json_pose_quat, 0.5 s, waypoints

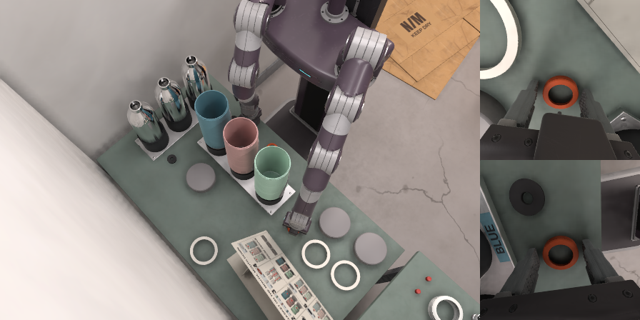R 250 -86 12, 0 1 -100, -100 0 0, 64. L 440 348 9, 0 -1 -100, 38 -93 1, 64. Base. Camera 755 446 1574, -22 -27 -94, -71 70 -4
{"right": {"position": [0.250, -0.086, 0.012], "rotation": [0.003, -0.707, 0.707, 0.000], "gripper": 0.064}, "left": {"position": [0.440, 0.348, 0.009], "rotation": [0.003, 0.981, 0.193, 0.001], "gripper": 0.064}, "base": [0.000, 0.000, 0.000]}

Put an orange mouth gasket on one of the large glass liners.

{"right": {"position": [0.252, -0.086, 0.008], "rotation": [0.004, -0.707, 0.707, 0.000]}, "left": {"rotation": [0.003, 0.981, 0.193, 0.000]}}
